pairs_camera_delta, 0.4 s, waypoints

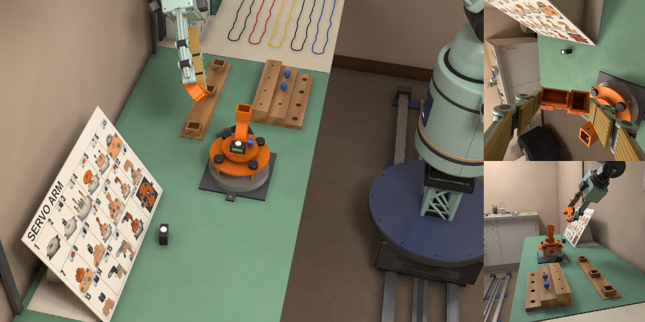R -120 -206 1710, 15 98 -12, 21 9 97, 87. Base. Camera 1339, 4 -71 -71

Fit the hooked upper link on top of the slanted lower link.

position x=+10 y=-22 z=-29 rotation rx=-0.5 ry=-16.7 rz=+0.8 grip=-11 | base forward=+0 left=+0 turn_left=+0.0
